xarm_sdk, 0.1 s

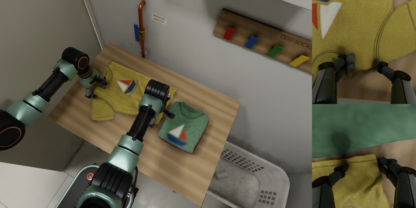R 552 -156 818, 1 0 -100, -99 10 -1, 71, tips 0 -45 145, 12 44 146, -12 44 147. L 534 145 818, 2 -9 -100, -100 -4 -2, 42, tips 0 30 145, 12 -29 146, -12 -29 146. Base. Camera 288 -278 1608, 36 17 -91, 47 -88 2
right.set_servo_cartesian([552.5, -155.7, 818.4, -179.5, 0.0, -95.8])
right.set_gripper_position(479)
right.move_thumb(0.0, -44.5, 145.5)
right.move_index(11.5, 43.5, 146.4)
right.move_middle(-11.5, 43.7, 146.7)
left.set_servo_cartesian([533.7, 144.6, 818.0, -178.9, -5.0, -87.8])
left.set_gripper_position(281)
left.move_thumb(0.0, 30.0, 145.3)
left.move_index(11.5, -28.8, 146.4)
left.move_middle(-11.5, -28.7, 146.1)
base.move(0.0, 0.0, 0.0)

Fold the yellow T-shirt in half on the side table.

right.set_servo_cartesian([553.6, -155.7, 816.3, -180.0, 0.0, -95.8])
right.set_gripper_position(304)
right.move_thumb(0.0, -26.3, 142.5)
right.move_index(11.5, 29.3, 144.9)
right.move_middle(-11.5, 29.5, 145.2)
left.set_servo_cartesian([534.7, 144.6, 815.9, -179.0, -5.0, -87.8])
left.set_gripper_position(158)
left.move_thumb(0.0, 16.9, 141.7)
left.move_index(11.5, -18.7, 144.0)
left.move_middle(-11.5, -19.1, 144.1)
base.move(0.1, 0.0, 0.0)
